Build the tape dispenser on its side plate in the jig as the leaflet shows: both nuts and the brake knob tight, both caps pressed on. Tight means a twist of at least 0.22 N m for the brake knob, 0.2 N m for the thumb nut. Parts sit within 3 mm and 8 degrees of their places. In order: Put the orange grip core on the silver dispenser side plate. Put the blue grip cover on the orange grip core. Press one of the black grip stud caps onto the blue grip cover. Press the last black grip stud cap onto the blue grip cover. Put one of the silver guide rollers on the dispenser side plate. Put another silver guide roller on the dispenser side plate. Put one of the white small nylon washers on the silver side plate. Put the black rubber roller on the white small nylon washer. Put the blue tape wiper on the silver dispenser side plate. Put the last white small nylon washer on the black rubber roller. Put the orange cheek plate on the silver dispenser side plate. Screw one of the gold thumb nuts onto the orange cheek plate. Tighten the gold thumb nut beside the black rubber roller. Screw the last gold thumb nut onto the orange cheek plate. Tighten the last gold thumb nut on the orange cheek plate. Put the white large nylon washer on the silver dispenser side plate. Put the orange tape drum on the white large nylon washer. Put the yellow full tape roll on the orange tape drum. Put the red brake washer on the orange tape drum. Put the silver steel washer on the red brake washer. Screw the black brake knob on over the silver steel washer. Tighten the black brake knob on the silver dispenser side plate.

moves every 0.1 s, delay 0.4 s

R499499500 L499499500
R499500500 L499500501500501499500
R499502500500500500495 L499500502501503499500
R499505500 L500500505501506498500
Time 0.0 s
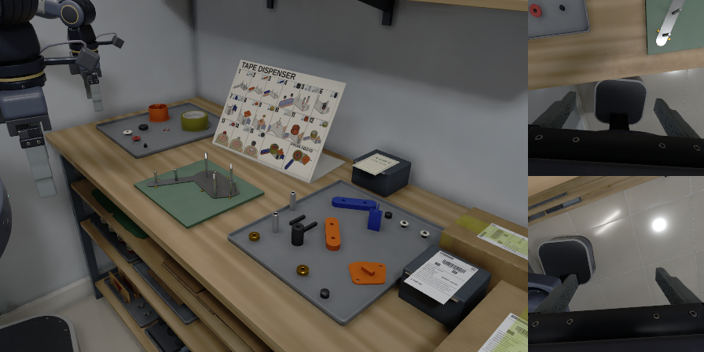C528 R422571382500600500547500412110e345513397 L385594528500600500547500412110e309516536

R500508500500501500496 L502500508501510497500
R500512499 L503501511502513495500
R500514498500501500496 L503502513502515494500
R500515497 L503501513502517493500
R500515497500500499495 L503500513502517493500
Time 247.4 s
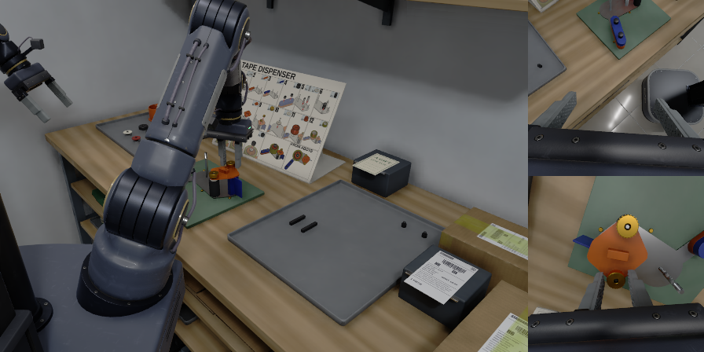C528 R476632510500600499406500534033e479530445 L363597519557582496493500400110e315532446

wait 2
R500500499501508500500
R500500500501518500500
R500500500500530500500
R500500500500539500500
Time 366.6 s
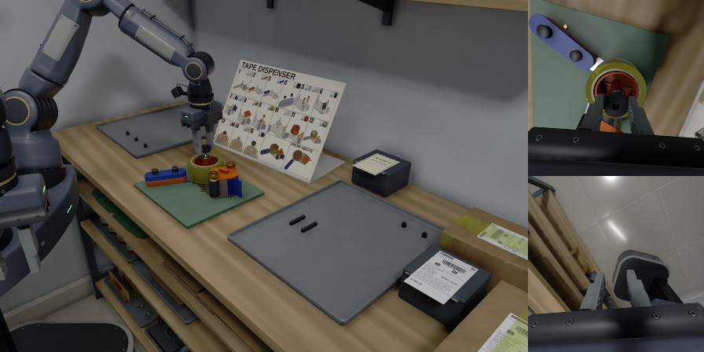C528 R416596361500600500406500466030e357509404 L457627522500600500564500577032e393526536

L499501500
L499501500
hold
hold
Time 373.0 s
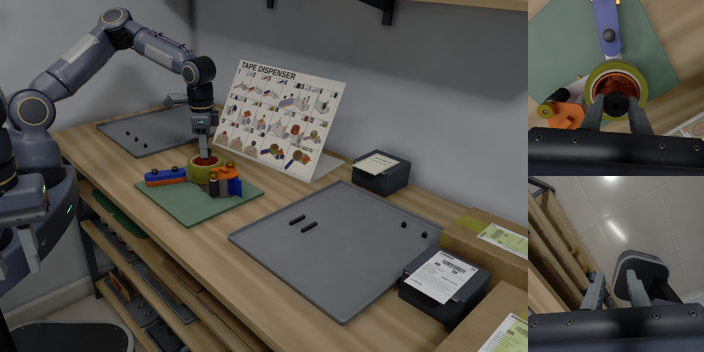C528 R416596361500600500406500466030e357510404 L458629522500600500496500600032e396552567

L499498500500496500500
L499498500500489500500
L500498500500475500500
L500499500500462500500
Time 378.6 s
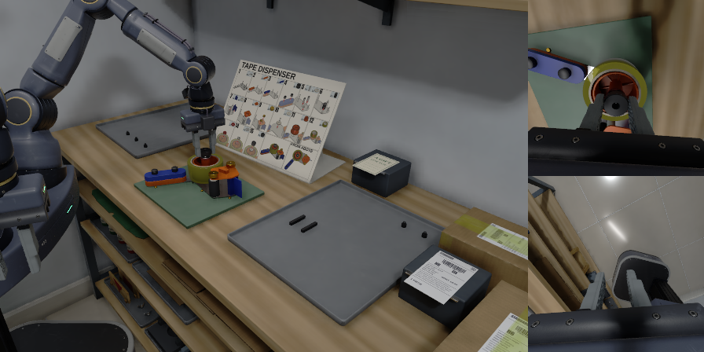C528 R417596361500600500406500466030e357510404 L458629522500600500594500534033e394528539

L498499499500544500500
L498499499500543500500
L498499499500543500500
L498499500500544500500e501507512
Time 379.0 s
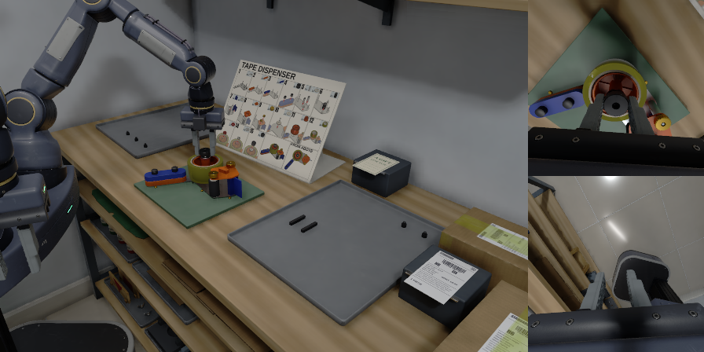C528 R417596361500600500406500466030e357510404 L458629522500600500596500472033e394530544

L498499500500544500500
L498499500500543500500
L498499500500543501500
L498500500500543501500
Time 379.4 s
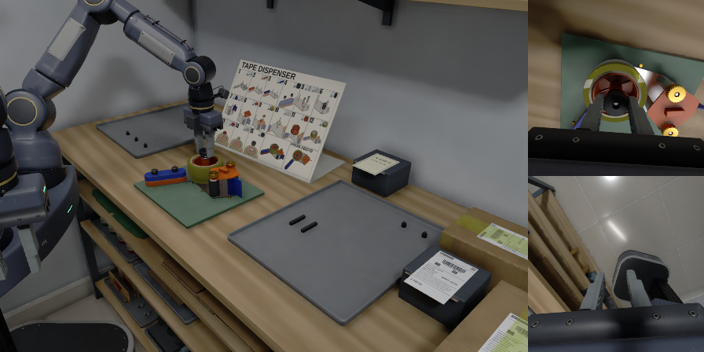C528 R417596361500600500406500466030e357510404 L458629522500600500555500416033e394532547

L498500500500543500500
L498500500500544500500e501509510
L498500500500544500500e501510511
L498500500500543500500e502509510
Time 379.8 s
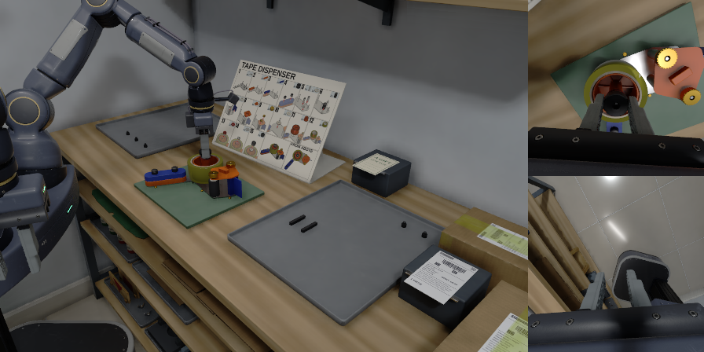C528 R417596361500600500406500466030e357509404 L458629522500600500503500400033e394535551

L498500500500543500500
L498500500500544500500
L498500500500543500500
L498500500500544500500
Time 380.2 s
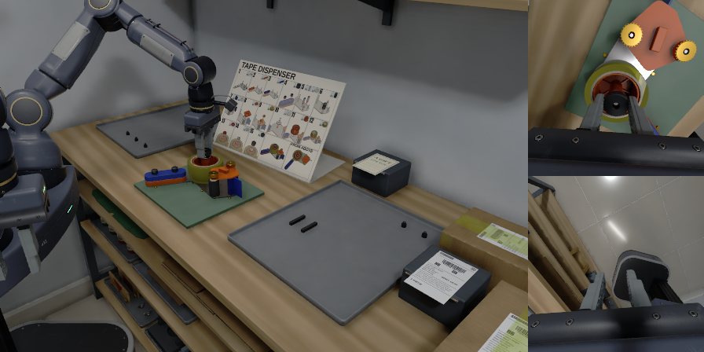C528 R417596361500600500406500466030e357510404 L458629522500600500438500422033e394538555

L498500500500543500500
L499500500500544500500e502511509
L498500500500544500500e502512510
L498500500500544500500e502511509
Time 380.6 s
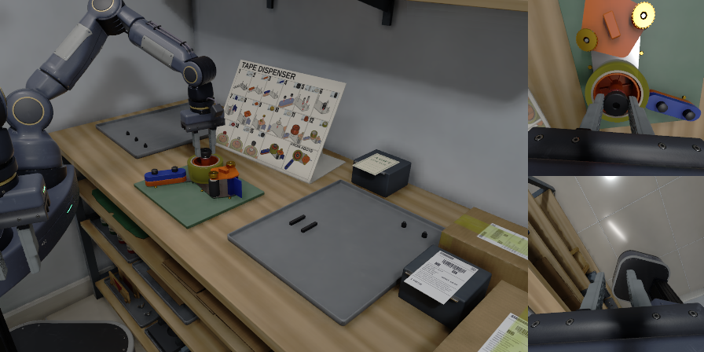C528 R417596361500600500406500466030e357509404 L458629522500600500404500473033e394541558

L498500500500544500500e502510508
L498500500500544500500e502510507
L499500499500543500500e502510506
L499500499500543500500e503510506
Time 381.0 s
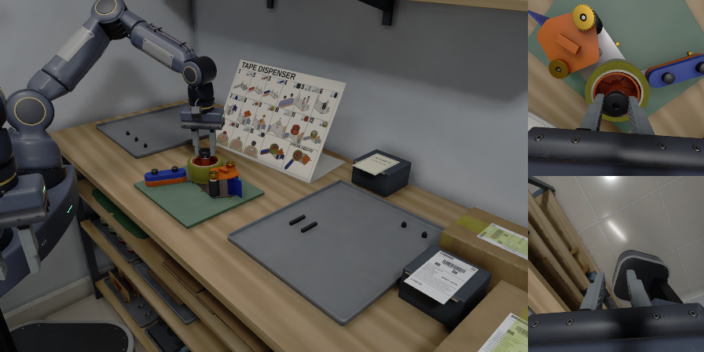C528 R417596361500600500406500466030e357510404 L458629522500600500406500535033e395545562

L499500499500543500500e503511507
L499500499500544500500e502511507
L499500499500544500500e502511506
L499500500500542500500e502510506
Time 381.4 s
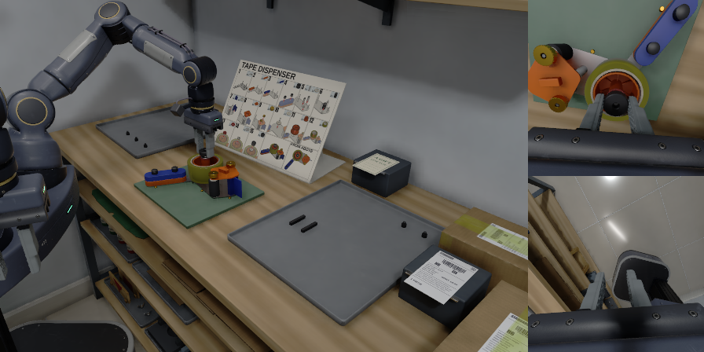C528 R416596361500600500406500466030e357510404 L458629522500600500439500579033e396549565

L499500500500535500500e502508505
L499500499500526500500e501506504
L499500499500513500500
L499500499500505500500
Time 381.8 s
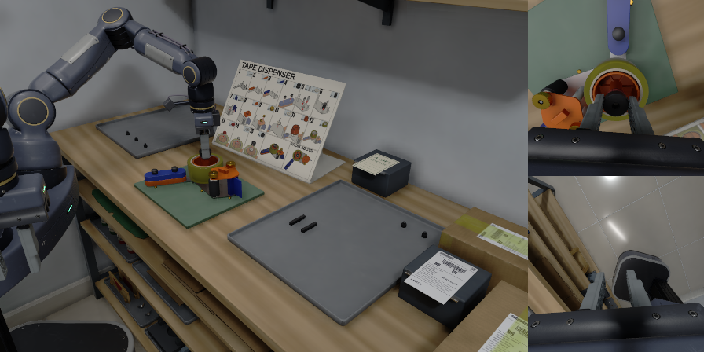C528 R417596361500600500406500466030e357510404 L458629522500600500503500600033e396553567

hold
hold
L499500499500499500514
hold
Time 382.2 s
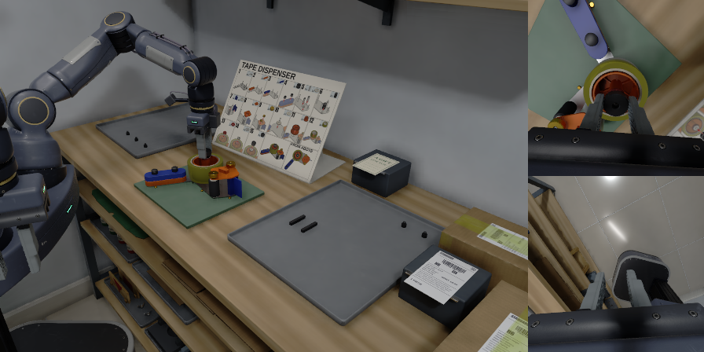C528 R416596361500600500406500466030e357509404 L458629522500600500527500596033e397554568

hold
L499500500
hold
L499499500500496499500
L498499500500489499500
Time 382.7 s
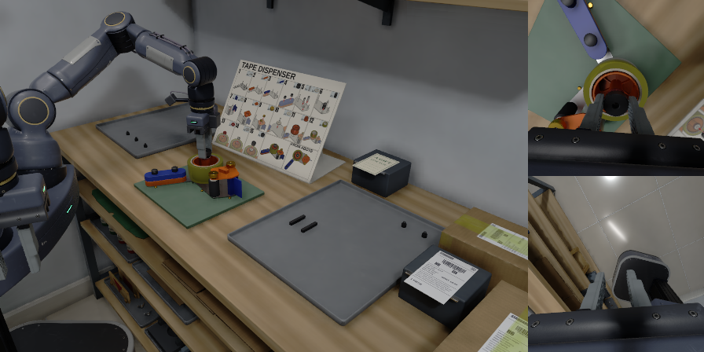C528 R416596361500600500406500466030e357509404 L458629522500600500527500596047e397554568

L498499500500476500500
L499499500500462500500
L500499500500452500500e500491493
L499499500500447500500e499491493
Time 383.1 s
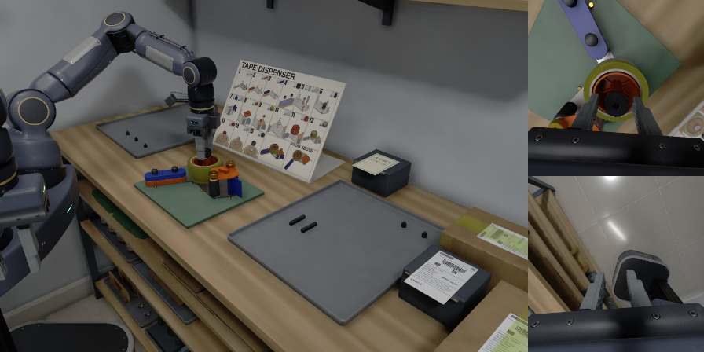C528 R416596361500600500406500466030e357509404 L458629522500600500521500598047e396554568

L499499500500445500500e499490492
L499498499500445500500e499489491
L499499499500444500500e500488491
L500499500500445500500e500489491
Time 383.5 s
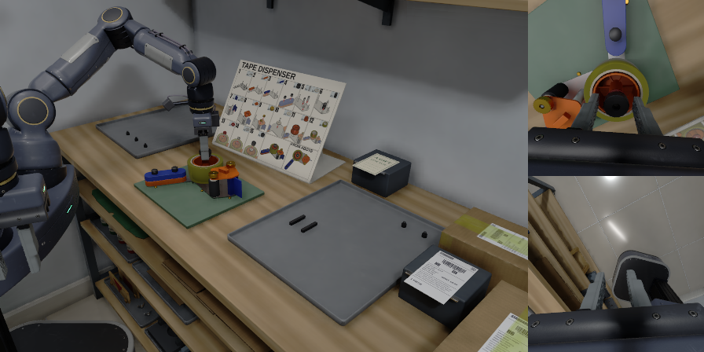C528 R416596361500600500406500466030e357510404 L458629522500600500458500591047e396550565

L499499501500445500500e499489490
L499499500500444500500e499490490
L499499500500444500500e499490490
L499499500500444500500e500490490
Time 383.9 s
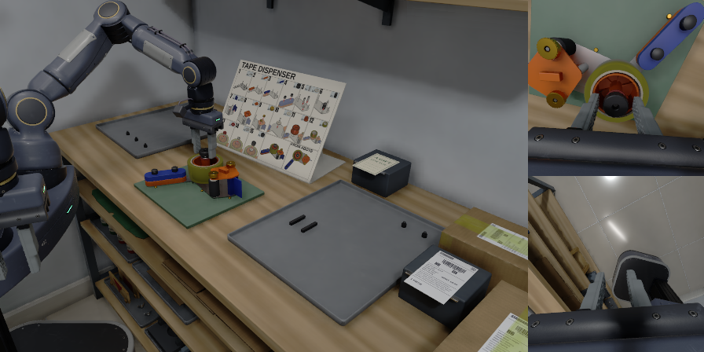C528 R417596361500600500406500466030e357509404 L458629522500600500406500534047e395545562

L499499500500444500500e500491489
L499499500500445500500e500491489
L499499500500445500500e501492489
L500499500500445500500e501492490
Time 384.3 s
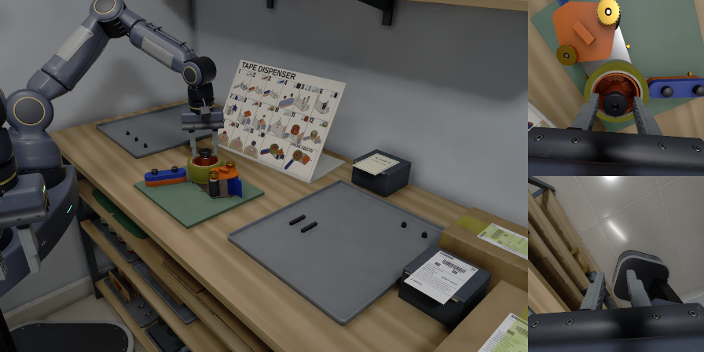C528 R417596361500600500406500466030e357510404 L458629522500600500410500456047e395540557

L500500500500445500500e501493489
L499500500500445500500e500493489
L499499500500445500500e500493489
L499499500500444500500e500493489
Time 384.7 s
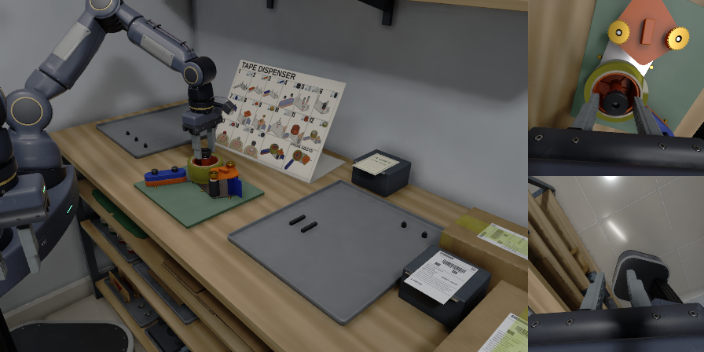C528 R417596361500600500406500466030e357509404 L458629522500600500460500408047e394536553

L499499500500444500500e501493489
L499500500500445500500e500493489
L499499500500445500500e500494489
L499499500500445500500
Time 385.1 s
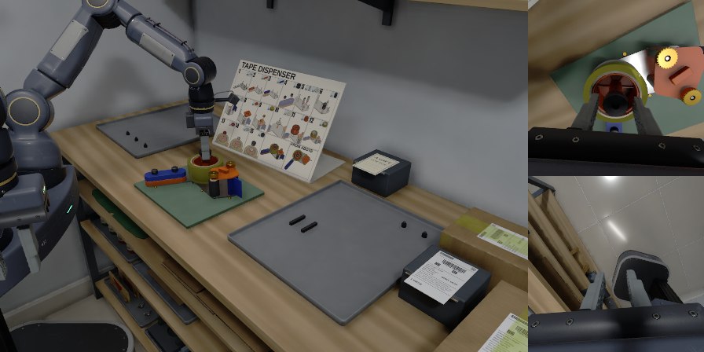C528 R416596361500600500406500466030e357510404 L458629522500600500538500407047e394533548

L498499500500444500500
L498499500500445500500
L498499500500445500500
L499499500500445500500
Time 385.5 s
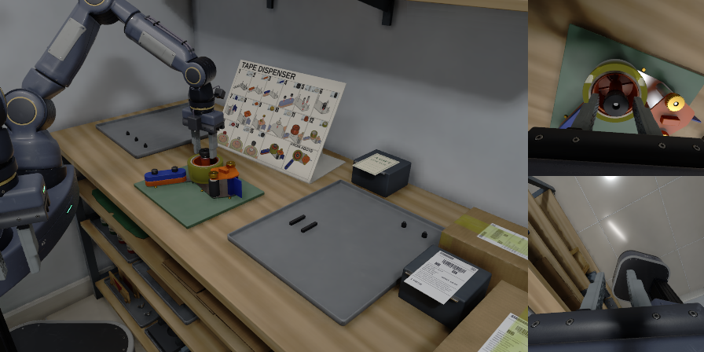C528 R416596361500600500406500466030e357510404 L458629522500600500596500472047e394531544

L499499499500450500500e501496491
L500499499501455500500e501497492
L499499500501468500500
L499499500500482500500
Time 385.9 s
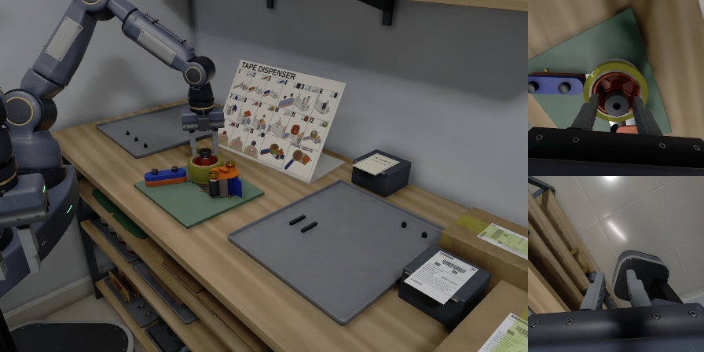C528 R416596361500600500406500466030e357510404 L457629522500600500592500540047e394528538

L499499500500493499500
L499499501500498499480
L499499500500500500500
L499499500
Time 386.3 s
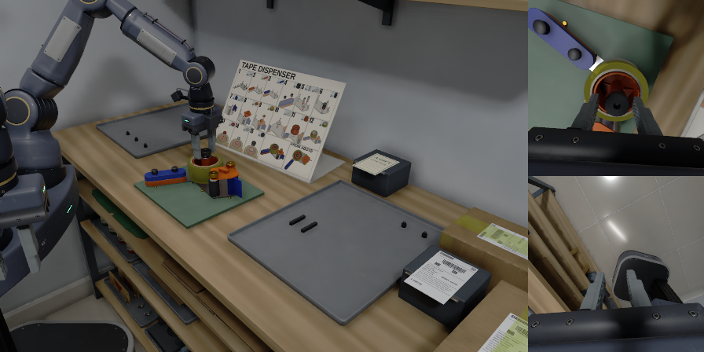C528 R416596361500600500406500466030e357510404 L458629522500600500556500583047e394527535

hold
hold
hold
L498500499500500500493
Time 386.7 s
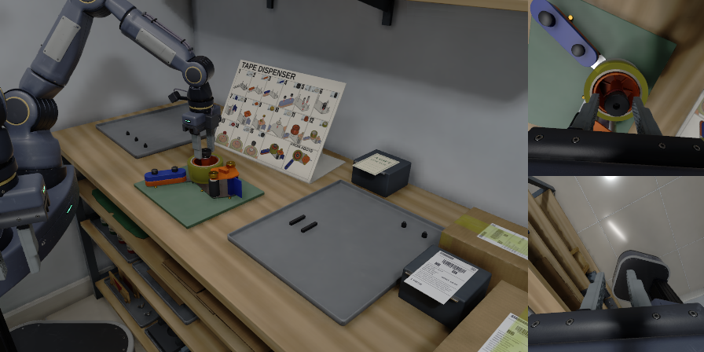C528 R416596361500600500406500466030e357510404 L458629522500600500553500585034e394527535

L498500499500500500504
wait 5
L498500499500508500500
L499500499500518500500
L499500499500529500500
L499500499500538500500
L499501499500542500500
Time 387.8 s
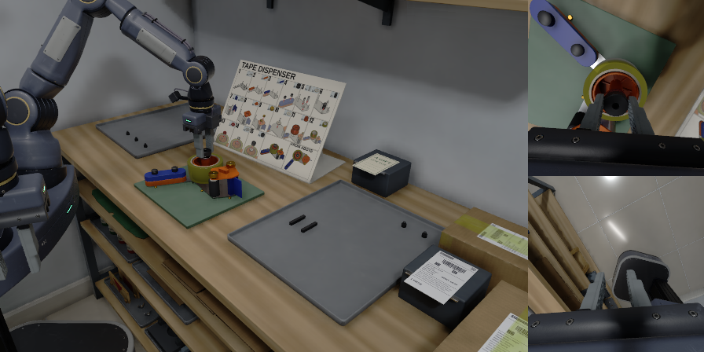C528 R417596361500600500406500466030e357510404 L458629522500600500556500583033e394527536

L500501499500542500500
L500501499500542500500e502507511
L500500499500543500500e501507512
L499500499500543500500
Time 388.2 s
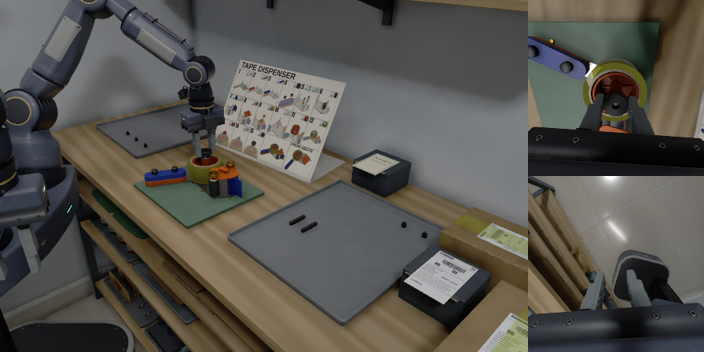C528 R416596361500600500406500466030e357510404 L458629522500600500591500541033e394528538

L499500499500543500500
L499500499500542500500
L499501499500542500500
L499501499500543500500
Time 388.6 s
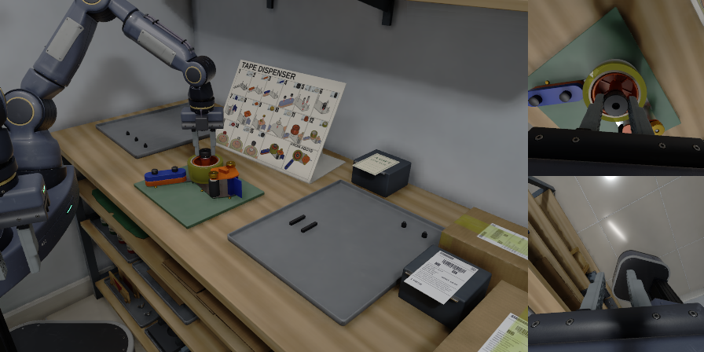C528 R416596361500600500406500466030e357510404 L458629522500600500599500488033e394530543

L499501499500542500500
L499501499500542500500e502508512
L498501500500542501500
L498501500500541501500
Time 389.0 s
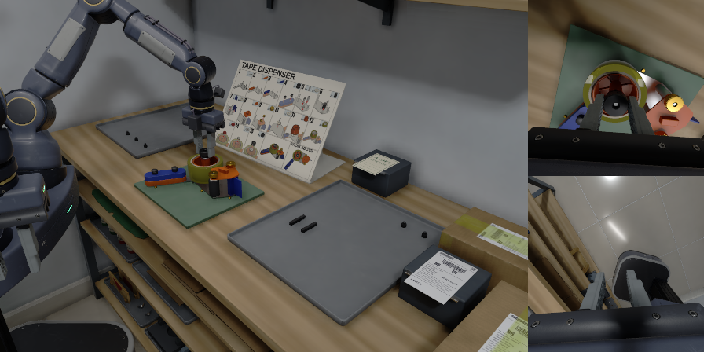C528 R416596361500600500406500466030e357510404 L458629522500600500575500434033e394532546

L498501500500542500500
L498501500500542500500
L498501500500542501500
L498501499500541501500
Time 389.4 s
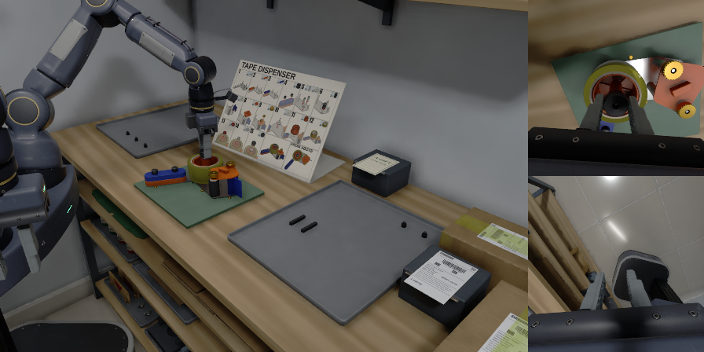C528 R416596361500600500406500466030e357510404 L458629522500600500517500401033e394534550

L498501499500542500500e502510510
L498501500500542500500
L498501500500543500500
L499501500500541500500
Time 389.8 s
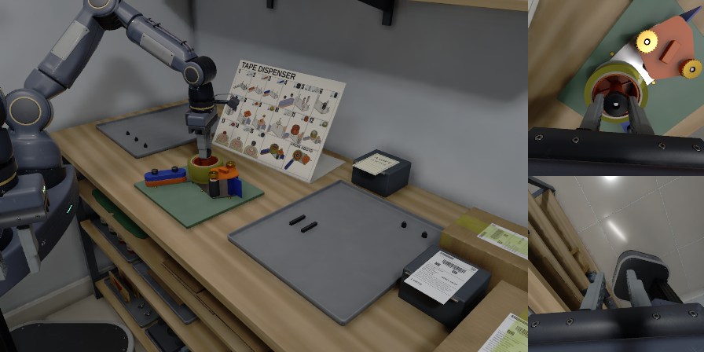C528 R416596361500600500406500466030e357510404 L458629522500600500465500406033e394536553

L499501500500542500500
L499501500500542500500
L499501500500543500500e503511510
L499501500500541500500
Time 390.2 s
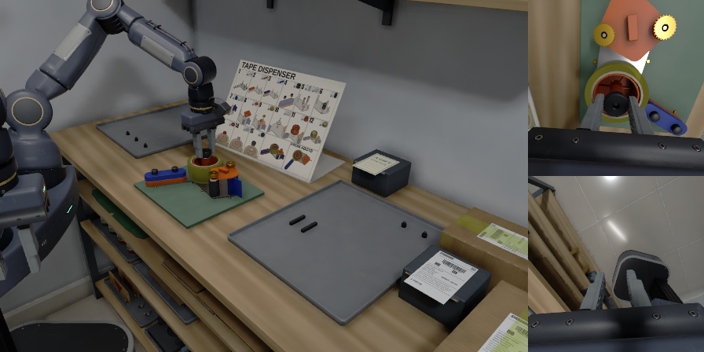C528 R416596361500600500406500466030e357510404 L458629522500600500418500443033e395539556

L499501500500541500500
L499502500500542500500
L499502500500542500500
L499501500500542500500e502512508
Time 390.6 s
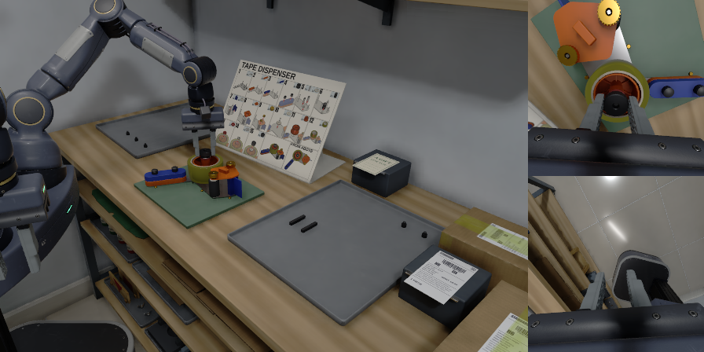C528 R416596361500600500406500466030e357509404 L458629522500600500400500500033e395543560

L499501500500543500500e502512509
L498501500500542500500e502511508
L498501500500542500500e502510507
L499502500500542500500e502511507
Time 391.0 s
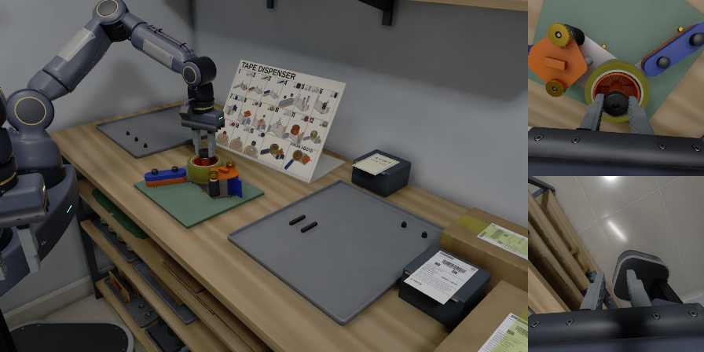C528 R416596361500600500406500466030e357510404 L458629522500600500418500557033e395546563

L499502500500542500500e502511506
L499502500500541500500e502511506
L499502500500540500500e502511506
L499502500500534500500e503509505
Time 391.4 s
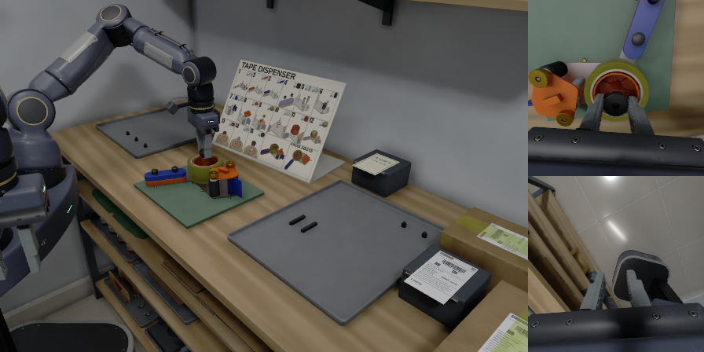C528 R416596361500600500406500466030e357510404 L458629522500600500472500596033e396550566

L500501500500524500500e502507503
L500501499500513500500
L500501499500505500500
hold
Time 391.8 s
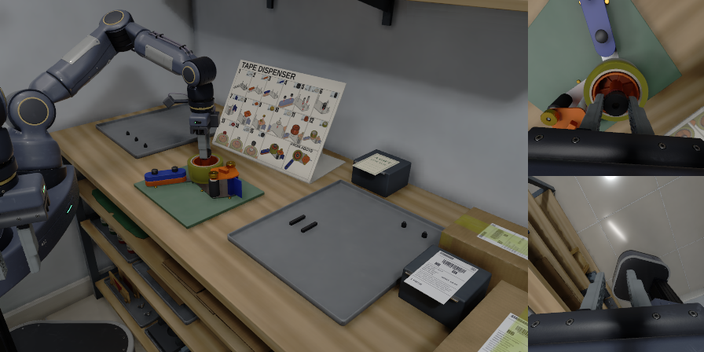C528 R416596361500600500406500466030e357510404 L458629522500600500519500598033e396554568

hold
L500501499500499500514
hold
hold
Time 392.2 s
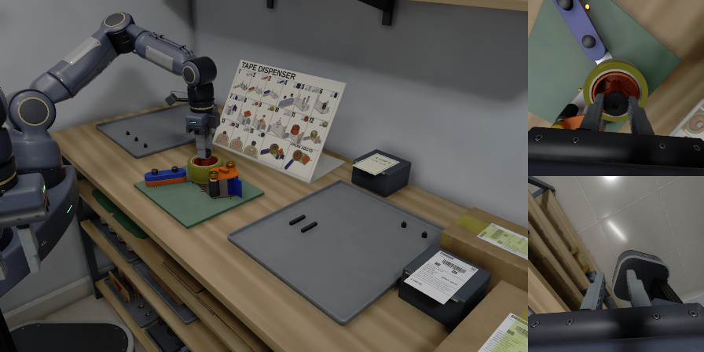C528 R416596361500600500406500466030e357510404 L458629522500600500531500595033e397555568

hold
hold
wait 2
L498500501500496499500
L498500500500489500500
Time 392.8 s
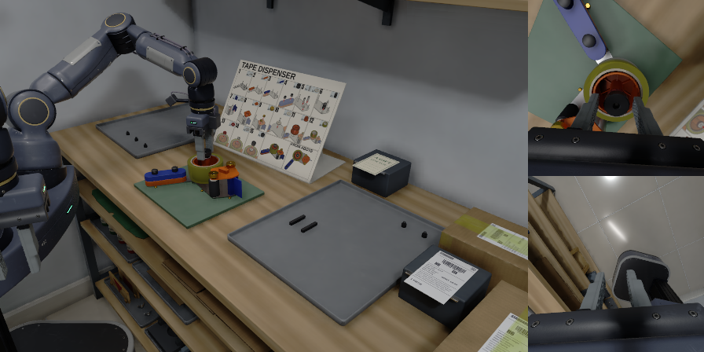C528 R417596361500600500406500466030e357510404 L458630522500600500531500595047e397555568

L499499500500476500500
L500499500500463500500
L499499501500452500500e499491494
L499499500500446500500e499490493
L499499499500445500500e500489492
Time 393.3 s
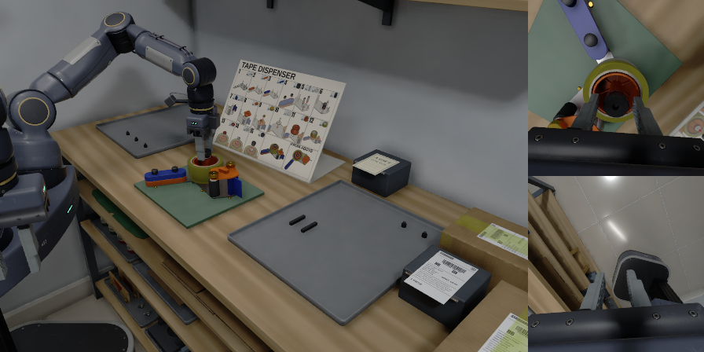C528 R416596361500600500406500466030e357510404 L458630522500600500520500598047e396554568

L499499499500444500500e500488491
L499499500500444500500e499488491
L499499500500444500500e499489491
L499499500500444500500e500490490
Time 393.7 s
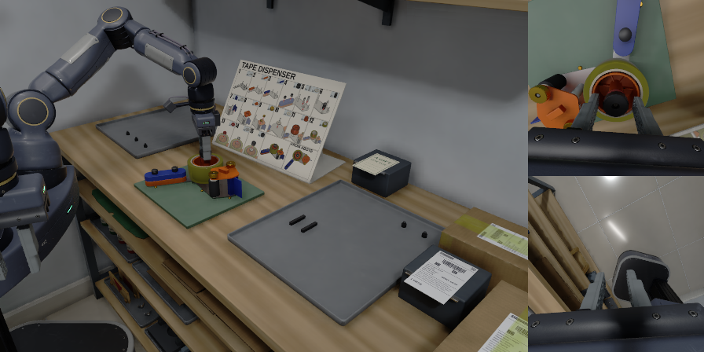C528 R416596361500600500406500466030e357510404 L458630522500600500452500588047e396549565

L499500500500445500500e500490490
L499499500501445500500e500490490
L499499500500444500500
L499499500500445500500
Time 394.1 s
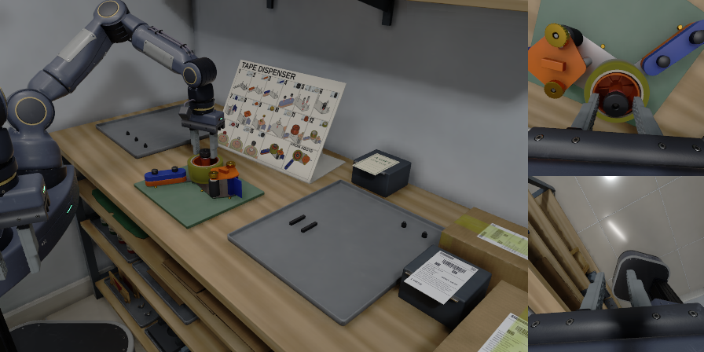C528 R416596361500600500406500466030e357510404 L458630522500600500401500516047e395544561

L499499500500443500500
L499499500500444500500
L499499500500444500500e500493491
L499499500500445500500
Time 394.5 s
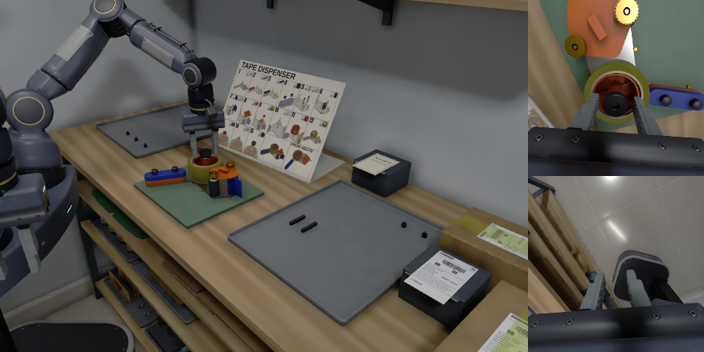C528 R416596361500600500406500466030e357509404 L458630522500600500414500449047e395540557

L499500501500444500500
L499500500500444500500
L499499500500445500500
L499499500500445500500
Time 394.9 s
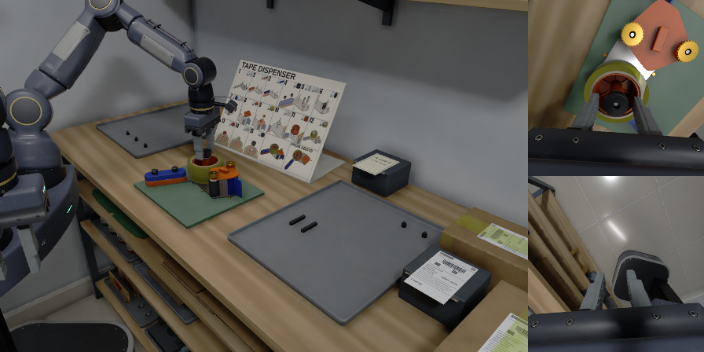C528 R416596361500600500406500466030e357509404 L458630522500600500487500401047e394536552

L499499500500445500500e500495491
L499499500500445500500e500495492
L499499500500445499500e500495490
L499499499500443499500
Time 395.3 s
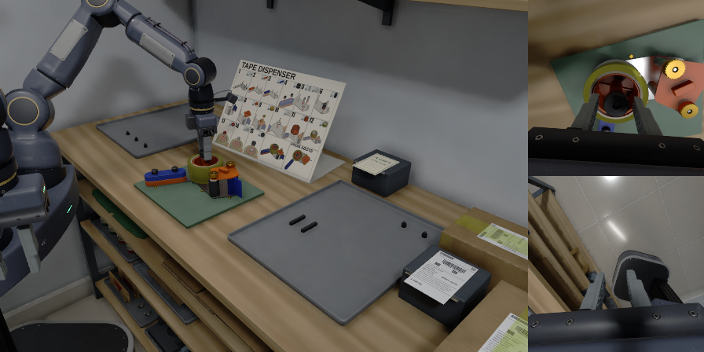C528 R416596361500600500406500466030e357509404 L458630522500600500563500422047e394532547

L499499500500444500500
L500499500500445500500
L500499500500445500500
L499499500500450500500
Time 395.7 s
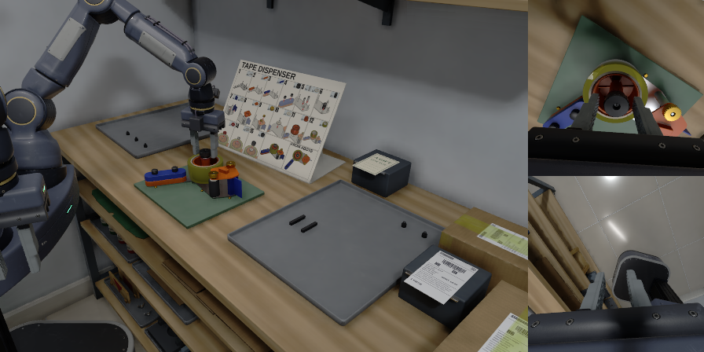C528 R416596361500600500406500466030e357510404 L458630522500600500598500482047e394530542

L499499500500455500500e501497492
L499500500500468500500
L499500500500481500500
hold
